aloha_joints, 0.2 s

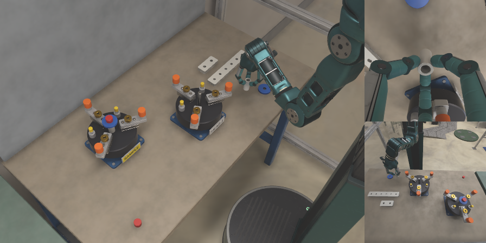R joints 30 4 106 -26 -79 -140, 376 -228 111, 1 -1 -100, -30 95 -1, 18, tips 0 -18 152, 16 9 152, -14 8 152. Torso joints 807. Camera 120 824 1221, 28 -53 -80, -88 -48 1
[0.529, 0.068, 1.857, -0.455, -1.381, -2.444, 0.12, 0.000, -0.018, 0.152, 0.016, 0.009, 0.152, -0.014, 0.008, 0.152, 0.807]

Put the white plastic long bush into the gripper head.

[0.526, 0.120, 1.976, -0.437, -1.536, -2.542, 0.03, 0.000, -0.005, 0.146, 0.000, 0.000, 0.143, 0.002, -0.001, 0.143, 0.807]
